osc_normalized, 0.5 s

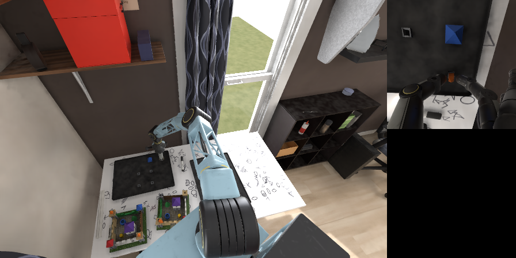R 821 -154 39, -1 -1 -100, 92 -40 0, 22, tips 0 -24 176, 30 124 157, 0 21 178, -30 125 157. Base. Camera 4 154 1218, 55 -43 -72, -62 -79 0

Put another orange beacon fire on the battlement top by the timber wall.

[-0.002, 0.001, -0.007, 0.000, 0.000, 0.000, 0.82, 0.000, 0.021, -0.004, 0.000, -0.012, 0.008, 0.000, -0.027, -0.007, 0.000, -0.010, 0.012, 0.000, 0.000, 0.000]
